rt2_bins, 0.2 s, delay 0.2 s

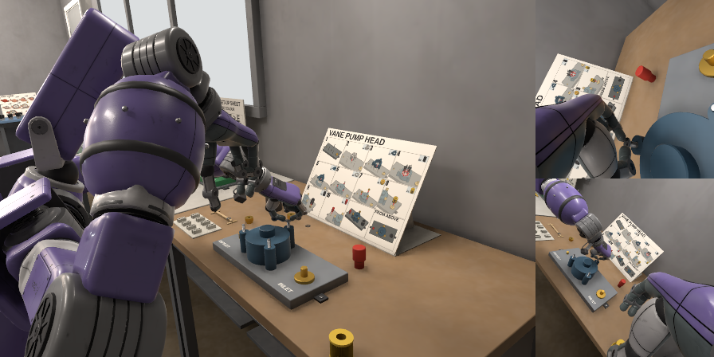R 333 -300 321, 0 0 -100, 91 42 0, 52, tips 15 13 124, 23 80 125, 6 81 125, -10 40 66. L 609 7 97, 22 33 -92, -86 51 -2, 2, tips 18 -34 106, 18 -59 108, 7 -44 66, -10 -42 59. Base. Camera 121 -829 517, 44 85 -30, 87 -48 -7

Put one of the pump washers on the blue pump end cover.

0 128 128 128 128 128 128 115 128 128 128 128 128 128 128 128 128 128 128 128 128 128 128 128 128 128 236 128 129 128 128 126 128 128 128 128 128 128 128 128 128 128
